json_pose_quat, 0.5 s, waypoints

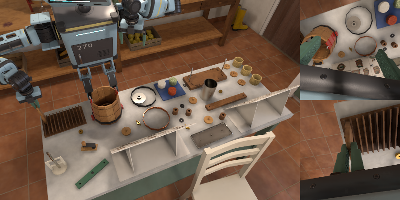R 377 -405 163, 0 0 -100, -4 100 0, 6. L 361 186 429, 0 0 -100, 49 87 0, 110. Base. Camera 1258 -109 1094, -57 26 -78, 39 92 3
{"right": {"position": [0.377, -0.405, 0.163], "rotation": [0.000, 0.021, -1.000, 0.001], "gripper": 0.006}, "left": {"position": [0.361, 0.186, 0.429], "rotation": [0.002, 0.256, 0.967, 0.000], "gripper": 0.110}, "base": [0.000, 0.000, 0.000]}

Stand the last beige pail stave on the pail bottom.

{"right": {"position": [0.378, -0.395, 0.217], "rotation": [-0.001, 0.021, -1.000, 0.000], "gripper": 0.000}, "left": {"position": [0.362, 0.186, 0.430], "rotation": [0.000, 0.255, 0.967, 0.001]}}
